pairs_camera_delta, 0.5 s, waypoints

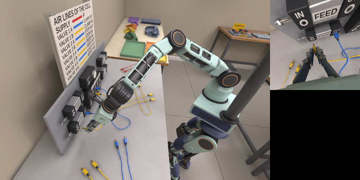R -214 177 696, -59 59 54, 10 -62 78, 13. Base. Camera 692, 8 -78 -62

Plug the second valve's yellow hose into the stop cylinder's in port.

position x=-9 y=+3 z=+3 rotation rx=+0.0 ry=-0.3 rz=+0.0 grip=-13 | base forward=+0 left=+0 turn_left=+0.0
